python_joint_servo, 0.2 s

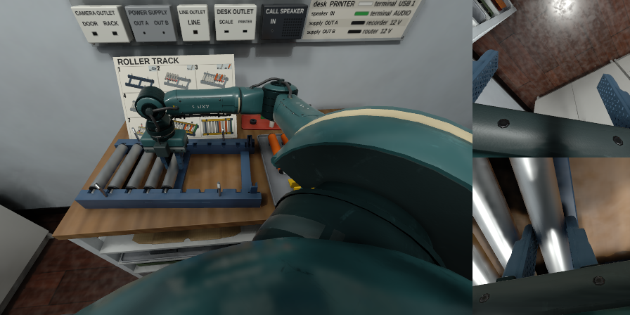R joints 73 47 -76 99 -100 93 100, 472 -219 45, -1 1 -100, -76 -65 0, 31. L joints -25 131 31 98 126 -84 26, 433 340 256, 0 0 -100, 0 100 0, 110. Torso joints 325. Base. Head -50 45. Camera 82 -62 454, 46 -53 -71, -76 -65 0
right.servo_j([1.278, 0.814, -1.326, 1.735, -1.754, 1.627, 1.748])
right.gripper.move(0.031)
left.servo_j([-0.444, 2.285, 0.536, 1.705, 2.198, -1.470, 0.448])
left.gripper.move(0.110)
torso.move(0.325)
base.move(0.000, 0.000, 0.000)
head.move(-0.864, 0.792)

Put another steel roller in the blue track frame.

right.servo_j([1.277, 0.812, -1.330, 1.741, -1.763, 1.626, 1.757])
right.gripper.move(0.019)
head.move(-0.863, 0.791)
